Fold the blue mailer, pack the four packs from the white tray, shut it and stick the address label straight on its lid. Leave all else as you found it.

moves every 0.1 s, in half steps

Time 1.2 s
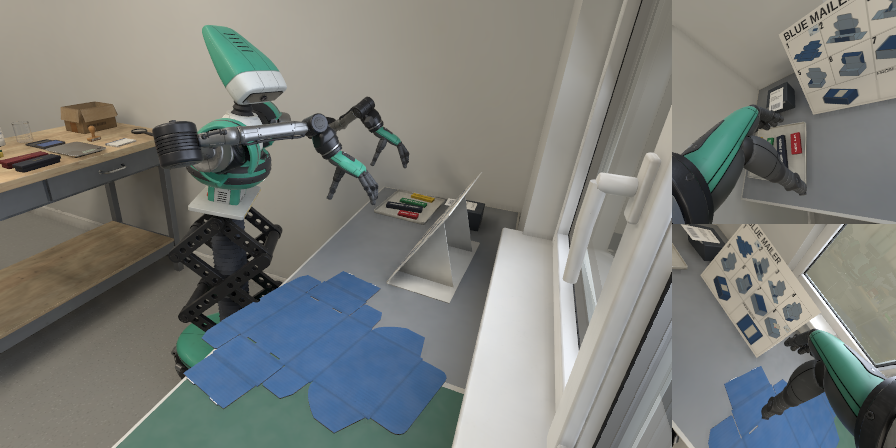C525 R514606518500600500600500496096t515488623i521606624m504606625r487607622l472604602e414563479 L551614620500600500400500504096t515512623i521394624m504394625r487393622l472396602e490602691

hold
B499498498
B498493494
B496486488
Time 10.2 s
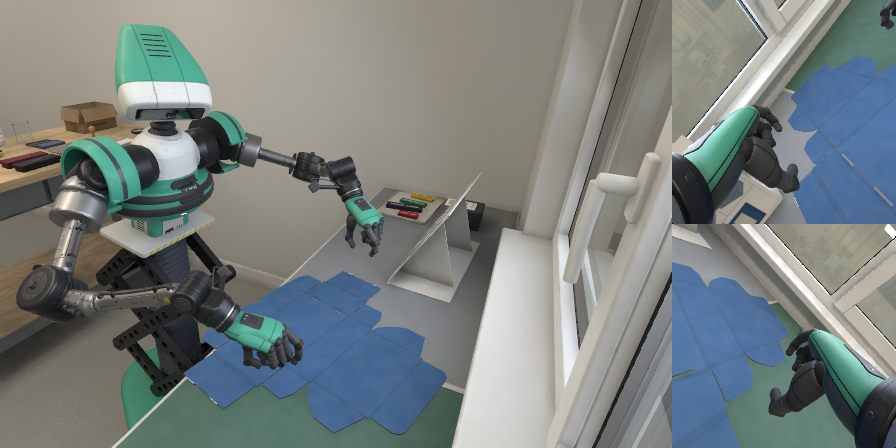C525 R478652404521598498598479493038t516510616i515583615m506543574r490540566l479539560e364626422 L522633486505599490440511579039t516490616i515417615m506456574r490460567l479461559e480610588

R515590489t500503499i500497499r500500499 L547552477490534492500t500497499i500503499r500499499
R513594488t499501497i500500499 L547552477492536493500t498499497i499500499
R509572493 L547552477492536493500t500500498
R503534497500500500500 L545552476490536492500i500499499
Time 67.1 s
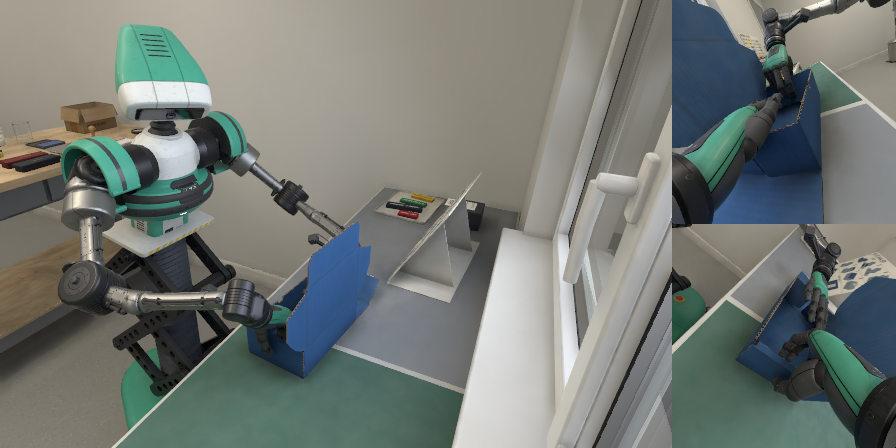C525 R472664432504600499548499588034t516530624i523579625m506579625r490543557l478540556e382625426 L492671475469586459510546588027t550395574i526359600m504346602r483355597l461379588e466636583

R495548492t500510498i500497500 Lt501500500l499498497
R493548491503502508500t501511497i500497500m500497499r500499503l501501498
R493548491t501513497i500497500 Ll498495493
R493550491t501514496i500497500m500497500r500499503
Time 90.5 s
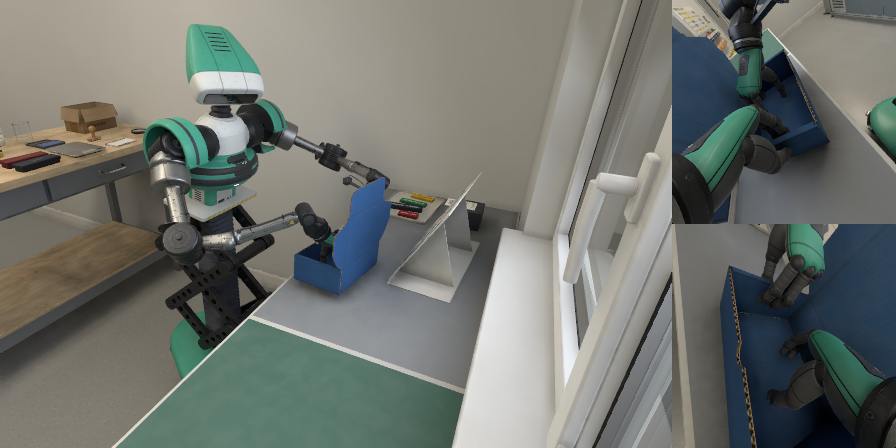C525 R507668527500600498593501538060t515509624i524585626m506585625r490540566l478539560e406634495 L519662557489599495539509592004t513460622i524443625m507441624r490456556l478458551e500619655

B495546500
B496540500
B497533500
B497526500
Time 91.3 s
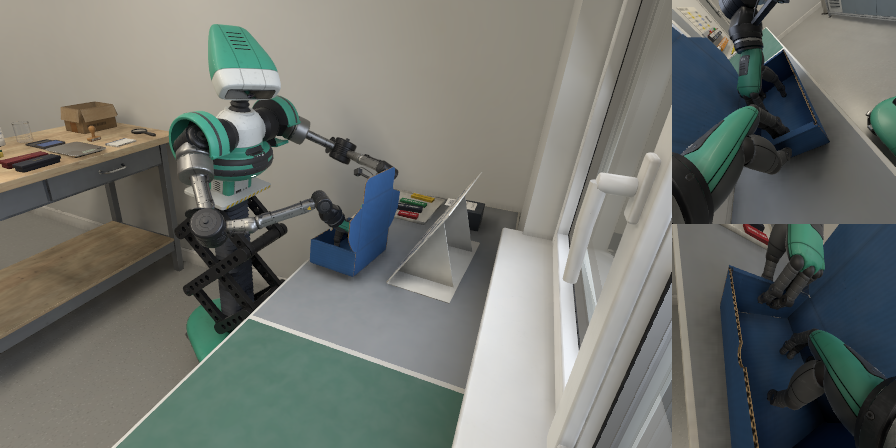C525 R516668548499600498593501537061t515509624i524585626m506585625r490540566l478539560e415634516 L528662579489599495539509592004t513460622i524443625m507441624r490456556l478458551e509619677

hold
hold
Lt507476489
hold
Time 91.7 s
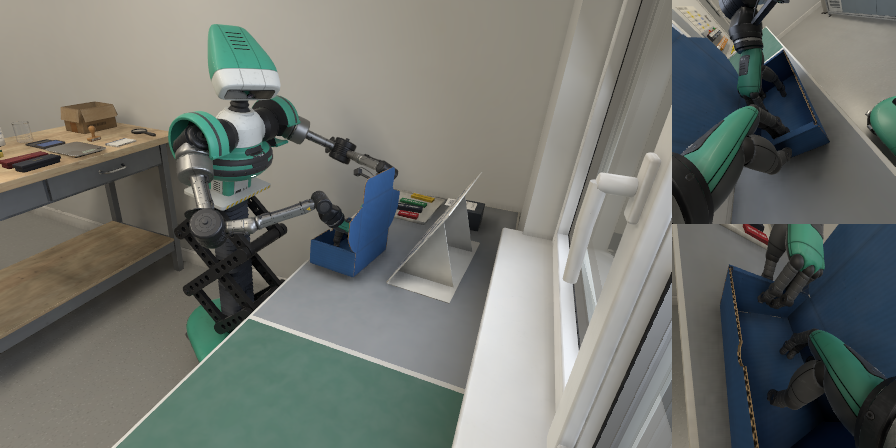C525 R516668548500600499593501537061t515509624i524585626m506585625r490540566l478539560e415634516 L528662579489599495539509592004t513461622i524443625m507441624r490456556l478458551e509619677

hold
R500500496 L500500500503494497500
R498500493502500501500 L499500502504490495500
R497498490 L501500503506486496500
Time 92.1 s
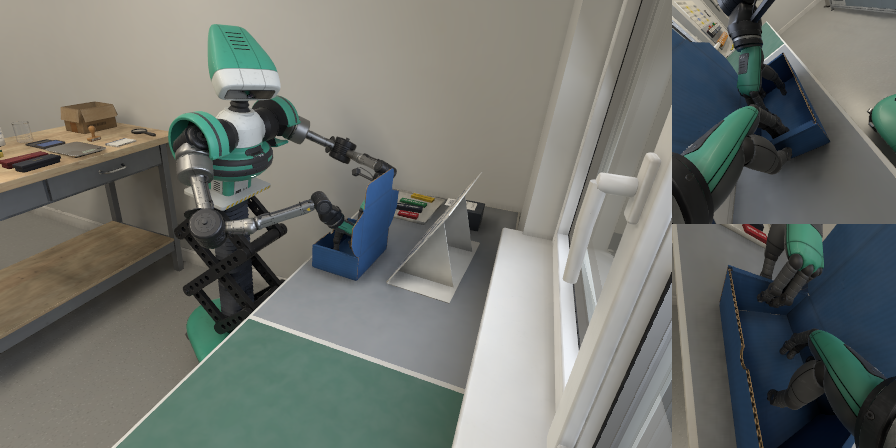C525 R516668547499600499593501537061t515509624i524585626m506585625r490540566l478539560e414634516 L528662579491600496536506593004t514460622i524443625m507441624r490457556l478458551e509619678

R495500490 L501500503506486496500
R498510495
R499522497 L499500502501498498500
R500526500
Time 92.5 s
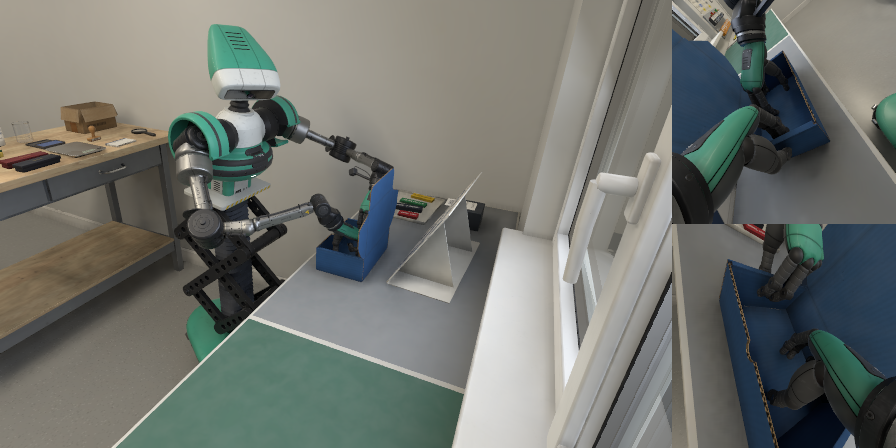C525 R515670546499600499593501538060t515509624i524585626m506585625r490540566l478539560e413634515 L528662579494600499530503595004t514460622i524443625m507441624r490457556l478458551e509618679

R500524500
R497528501
R497534501i500501500
R498536499
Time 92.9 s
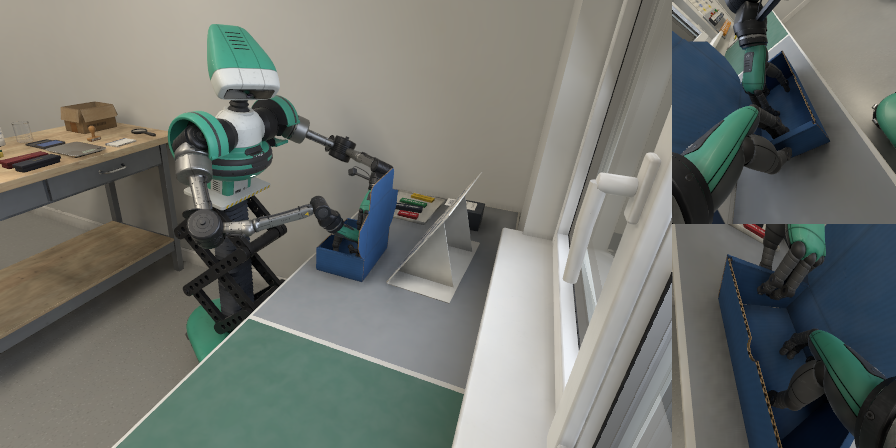C525 R515671546500600499593500537061t515508624i524583625m506584625r490540566l478539560e413634516 L528662579494600498530503595004t513460622i524443625m507441624r490457556l478458551e509618679

R496536499501500503500
Rt501503501m500500501
Rt501504501i500503500
L503500499t505482493i498511496m499510495
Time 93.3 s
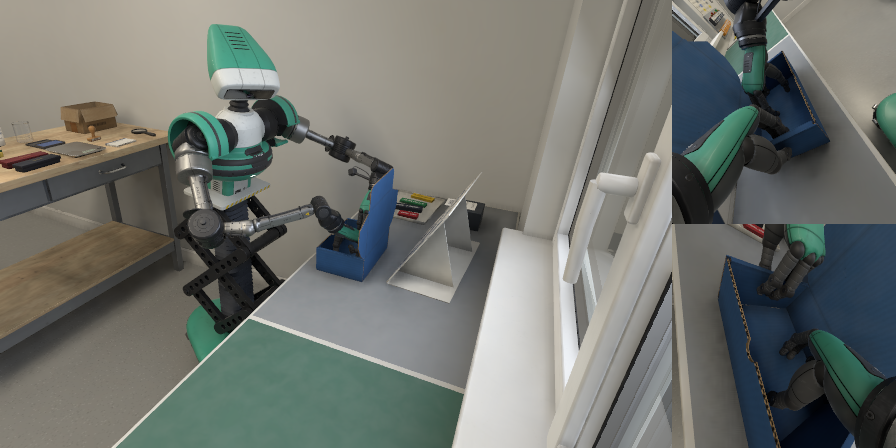C525 R516671546500600500593500537061t515507624i524583625m506584625r490540566l478539560e414634516 L528662579494600498530503595004t513460622i524443625m507441624r490457556l478458551e509618679

Rt501505501 L505500498503506499500t502494498i499504499m500504499
Ri500504501 L508498495503512497500t500501500i500499500m500499500
Rm500501501 L509498493503514497500t500501500
Rt501505500 L511494493501512496500t499501499i500499499m500498499
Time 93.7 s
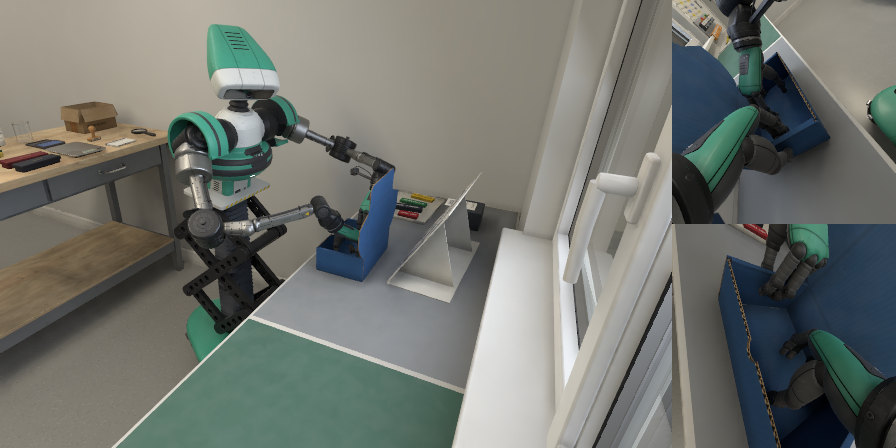C525 R515671546500600500593500537061t515508625i523584626m506584625r490540566l478539560e414634516 L529661579496600501537501593008t514463623i524440625m507439624r490457556l478458551e510618676

Rt501503500i500501500m500500501 L508470495497504497500t499502500i500498500m500498500
Rt501506500i500498500m500497500r500500499l501500499 L506444496490492498500t500506500i500495500m500494500r500501501l500501501
Rt501511500i500496500m500495500r500500497l501500497 L500436496490482498500t501512501i500492500m500493501r500500503l501502503
Rt501510500m500496500 L501442498493474502500r500501504l501502505
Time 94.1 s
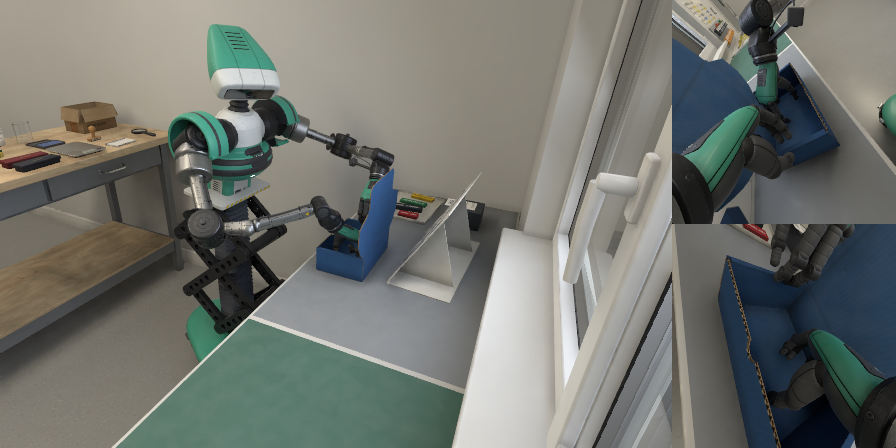C525 R516671546500600500593500537061t514507624i523583626m506583625r490540564l479539558e414634516 L529650578499600495531506595024t514472623i524434625m507433625r490457558l479460553e510616678

Rt501508500i500497500m500497500r500500497l501500497 L518458515494468504500t501506502r500501503
Rt501507500i500498500m500499500r500500497 L540474536493466508500t501502501i500498500r500502506
Rt501505500i500499500r500500497l500500498 L552482549492466510500i500499501l500500502e488486555
Rr500501498l500501499 L554486555492466510500r500502503e486484555
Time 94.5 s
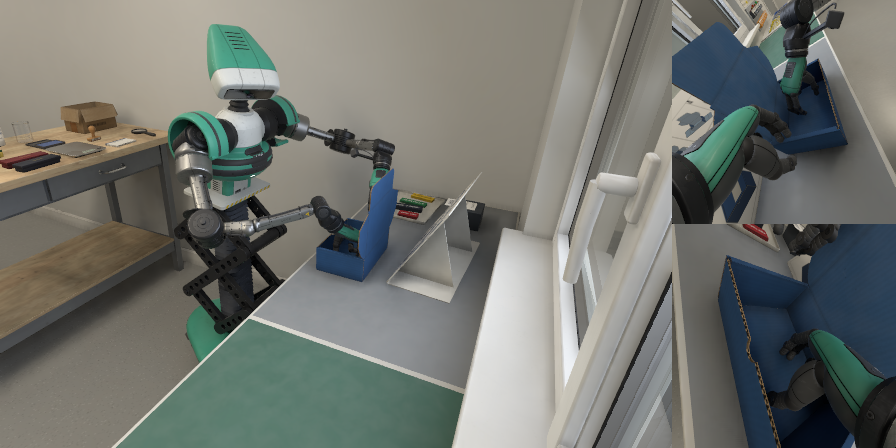C525 R516671546500600500593500537061t514507624i523583625m506582625r490540561l479540555e414634516 L537643586495599488505512599030t515475624i524431625m507431625r490459564l479461557e509613688

Rt501504500m500501500r500501500l500501500 L554486555492466510500r500500502l500500502e485486552
Rr500501502l500500502 L554488555494466511500
Ri501500500 L556486555494466511500r500500501l500500502
Rt501503501r500500502l500499502 L553488552494468511500
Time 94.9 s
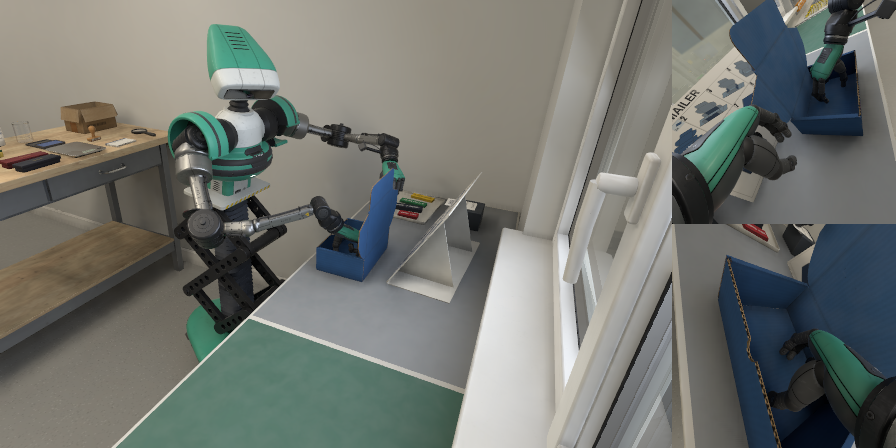C525 R516671546500600500593500537061t514507624i524583625m506583625r490541562l479540556e413635516 L548640598492598481479517596030t515475624i524431626m507431625r490460566l478461559e505610699

L534494530495480507500
Rr500499502l500500501 L514498508
Ll501500500
Rl500500501
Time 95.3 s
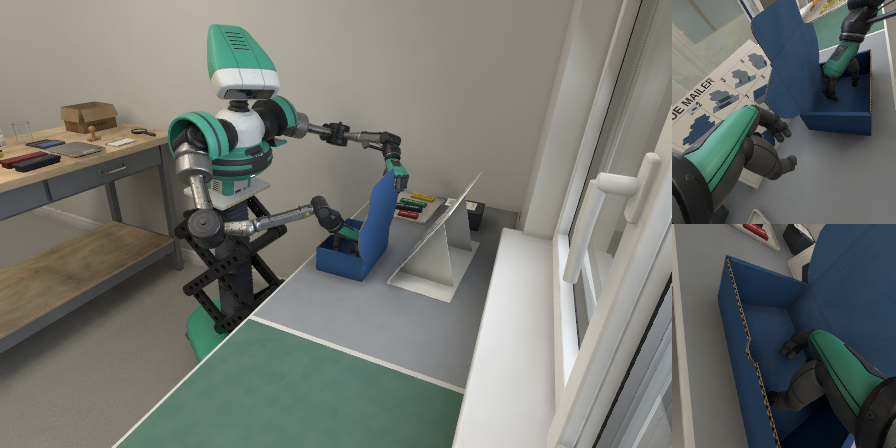C525 R516671546500600500593500537061t515507624i524583625m506583625r491540564l478539558e414634516 L551639601491597479473518595030t515475624i524431626m507431625r490460566l479461560e504609702

hold
hold
L503504499
Ri500501500
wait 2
L525504484
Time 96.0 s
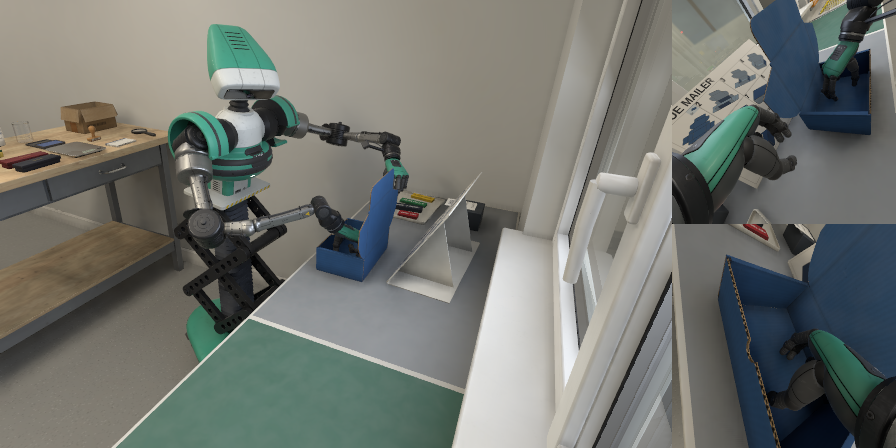C525 R516671546500600500593500537061t514507624i524584625m506583625r491540565l478539558e414634516 L551639601491597480473517595030t515475624i524431626m507431625r490460566l479461560e504609702

L549504472
Rt501502500 L560502465502498501500
L553502462
L514502439
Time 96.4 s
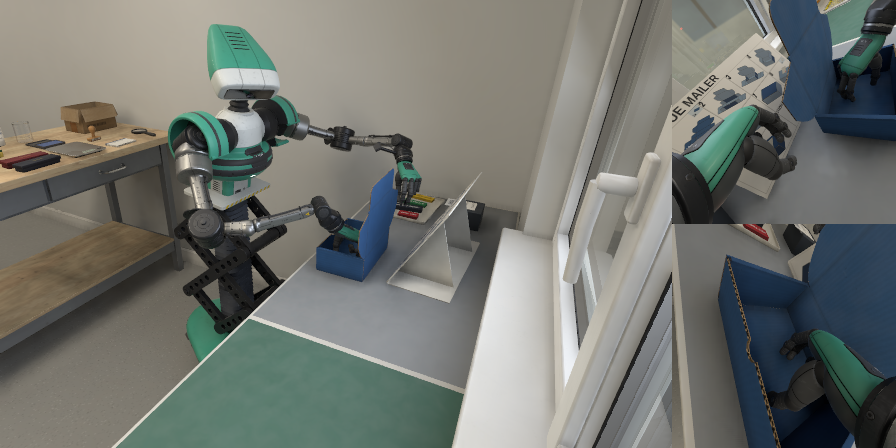C525 R516671546500600500593500537061t514507624i524584625m506583624r490540565l478539558e414634516 L561640594490598480473517595030t515475624i524431626m507431625r490460566l479461560e509611691

L475504424499498497500
L448508457488490491500e487506529
L435510501480480486500
L430512514474476484500
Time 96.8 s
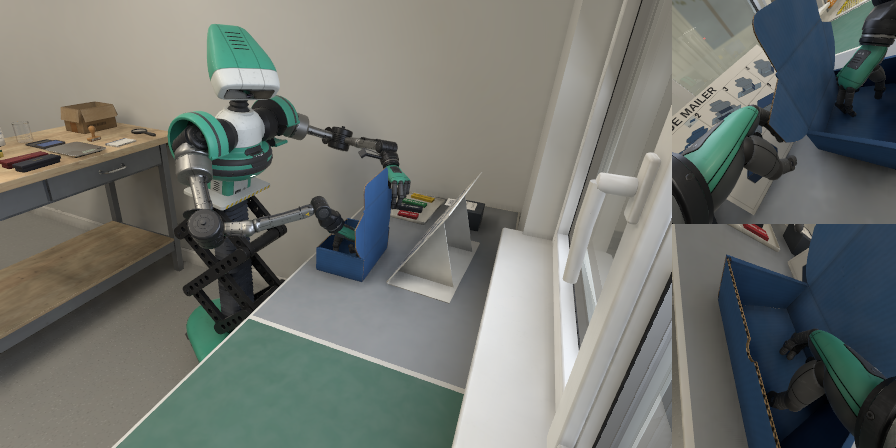C525 R516671546500600500593500537061t515507624i524584625m506583624r490540565l478539558e414634516 L550641587501595470465528589030t515475624i524430626m507431625r490460566l479461560e506612695

L435512497473478486500
L444512479473478486500
L454512470474478484500
L461512462477478483500i500498500
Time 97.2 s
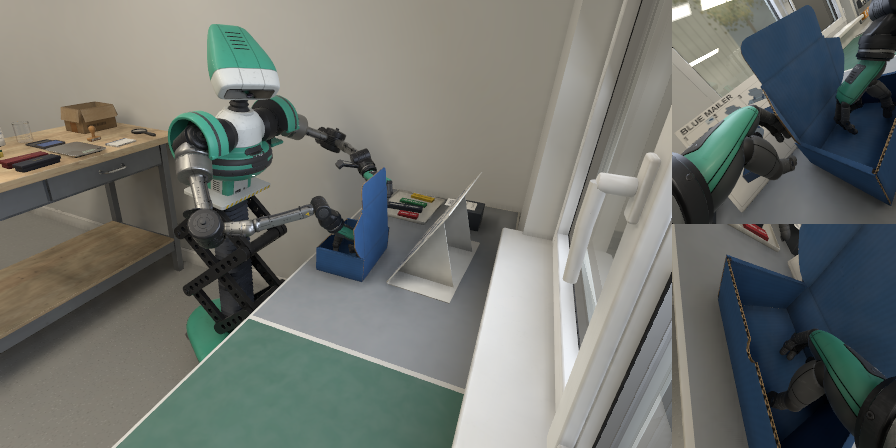C525 R516671546500600500593500537061t514507624i523583625m506583624r490540565l478539558e414634516 L539642583518587453456550575029t515475624i523433625m507431625r490460566l479461560e499616705

L469512456477478481500
L480512452475476480500i501497500
L490512447477476481500
L508512439480474480500i501497500
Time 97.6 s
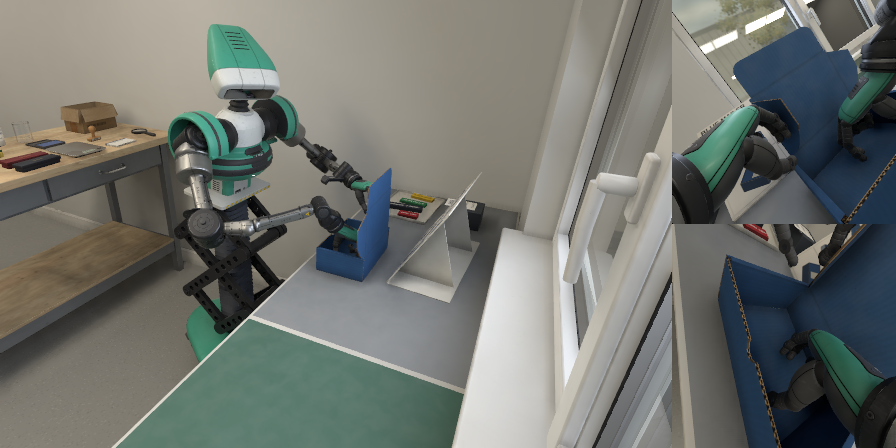C525 R516671546500600500593500537061t514507624i523584625m506583624r491540565l478539558e414634516 L535642574536575444453566559029t515475624i523432625m507431625r490460566l479461560e489636697

L525512435482472478500i501497500
L529512447489478485500
L527510468495488492500i501497501
L523506483497494497500m500498500
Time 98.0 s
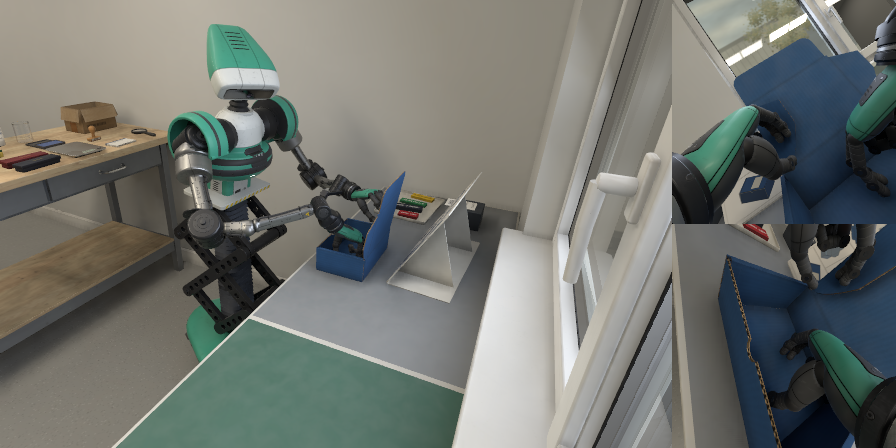C525 R516671546500600500593500537061t514507624i523584625m506583624r490540565l478539558e414634516 L540643564552564444453576544030t515475624i524430625m507432625r490460566l479461560e479650681

L519504490m499498501
L517504494
L513504499502500501500m500497501
L492502521508508507500
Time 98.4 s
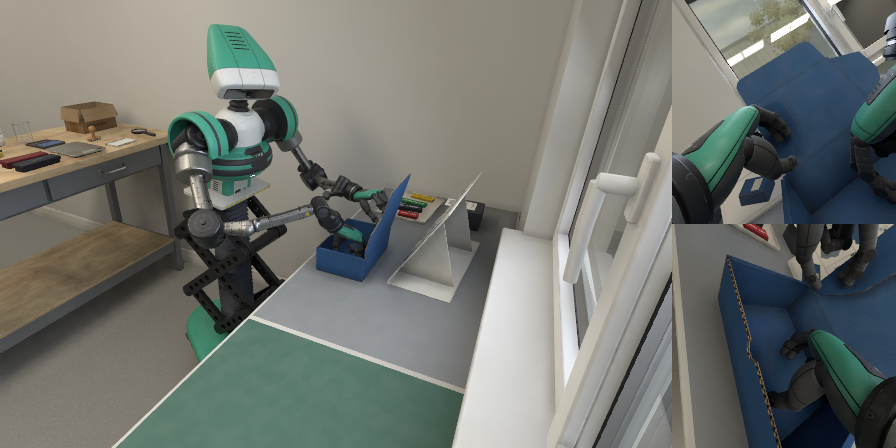C525 R516671546500600500593500537061t514507624i523584625m506583624r490540565l478539558e414634516 L542643564552565444453576544030t515475624i524429626m506432625r490460566l479461560e479651679

L465500542514516514500m500496501
L441500542515514516500i499501500m500498501
L426500526517508517500m500501500
L415500509520502516500
